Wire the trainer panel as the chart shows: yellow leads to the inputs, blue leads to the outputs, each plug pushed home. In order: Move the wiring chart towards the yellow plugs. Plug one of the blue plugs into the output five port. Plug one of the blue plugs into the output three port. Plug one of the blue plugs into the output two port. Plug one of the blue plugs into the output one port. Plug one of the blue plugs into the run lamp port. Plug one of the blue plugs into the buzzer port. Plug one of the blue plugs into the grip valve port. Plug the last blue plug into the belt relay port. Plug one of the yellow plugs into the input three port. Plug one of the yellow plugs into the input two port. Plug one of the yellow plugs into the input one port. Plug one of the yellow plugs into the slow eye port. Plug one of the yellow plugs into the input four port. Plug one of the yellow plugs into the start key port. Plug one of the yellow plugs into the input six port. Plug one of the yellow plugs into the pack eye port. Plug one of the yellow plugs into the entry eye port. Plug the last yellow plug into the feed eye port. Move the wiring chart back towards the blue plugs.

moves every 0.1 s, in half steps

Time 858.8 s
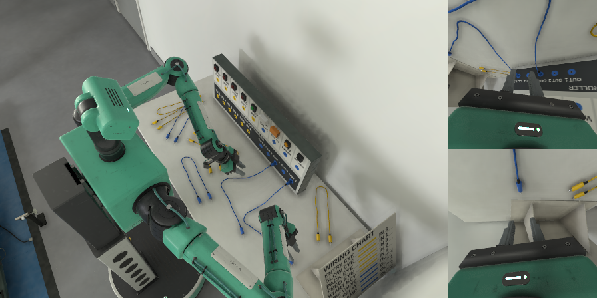C556 R570806330548577458565501576034e534726269 L523800422564576494509500600028e447723501

L457506482500534500500
L457508482500532500500e483486518
L455508481499532502504
L455508481499532502500
L455506481498534499500
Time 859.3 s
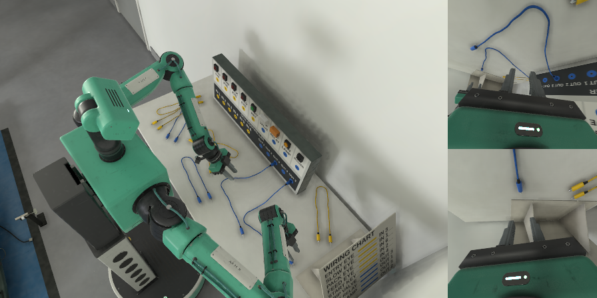C556 R570806330548577458565501576034e534726269 L513802417560577477536500593032e442720505

L455510481500534500500
L455508481500532500500e495474504
L455508481500532500500
L455506481500534500500
L454508483499534502503
